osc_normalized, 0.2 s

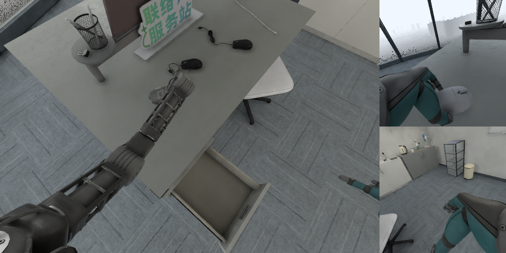R 397 -458 1005, 60 26 -76, 14 -97 -22, 96, tips 15 -12 123, 21 106 124, 4 106 125, -13 107 122. L 606 286 826, 32 19 -93, 50 -87 0, 35, tips 14 -12 124, 15 -79 125, 6 -45 63, -10 -43 56. Base. Head 16 67. Camera 216 16 1511, 38 11 -92, 28 -96 0

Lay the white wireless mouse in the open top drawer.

[0.000, 0.000, 0.000, 0.000, 0.000, 0.000, -1.00, 0.000, 0.000, 0.000, 0.000, 0.000, 0.000, 0.000, 0.000, 0.000, 0.000, 0.000, 0.000, -0.003, -0.002, 0.000, 0.000, 0.000, 0.000, 0.58, 0.000, 0.000, 0.000, 0.000, 0.000, 0.000, 0.000, 0.000, 0.000, 0.000, 0.000, 0.000, -0.117, -0.273, -0.001, 0.000, 0.000]
